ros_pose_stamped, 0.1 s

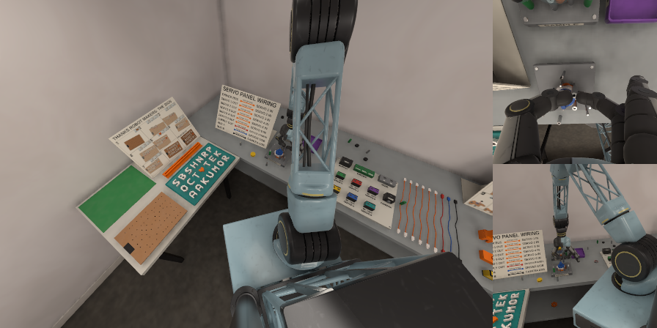R 593 -211 83, 1 -1 -100, -79 -62 0, 4, tips 0 -16 159, 30 104 173, 0 12 160, -30 102 174. Base. Camera 10 186 872, 54 -13 -83, -24 -97 0
pose: {position: {x: 0.5930, y: -0.2111, z: 0.0831}, orientation: {x: 0.900, y: -0.437, z: 0.004, w: 0.002}}
gripper: {position: 0.0041}
thumb: {thumb_x: 0.0000, thumb_y: -0.0157, thumb_z: 0.1585}
index: {index_x: 0.0303, index_y: 0.1044, index_z: 0.1726}
middle: {middle_x: 0.0000, middle_y: 0.0118, middle_z: 0.1604}
ring: {ring_x: -0.0303, ring_y: 0.1016, ring_z: 0.1735}
base: {forward: 0.0000, left: 0.0000, turn_left: 0.000}

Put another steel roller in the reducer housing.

pose: {position: {x: 0.5935, y: -0.2097, z: 0.0826}, orientation: {x: 0.900, y: -0.436, z: 0.004, w: 0.000}}
gripper: {position: 0.0000}
thumb: {thumb_x: 0.0000, thumb_y: -0.0090, thumb_z: 0.1550}
index: {index_x: 0.0303, index_y: 0.1088, index_z: 0.1700}
middle: {middle_x: 0.0000, middle_y: 0.0018, middle_z: 0.1550}
ring: {ring_x: -0.0303, ring_y: 0.0987, ring_z: 0.1752}
base: {forward: 0.0001, left: 0.0000, turn_left: 0.000}
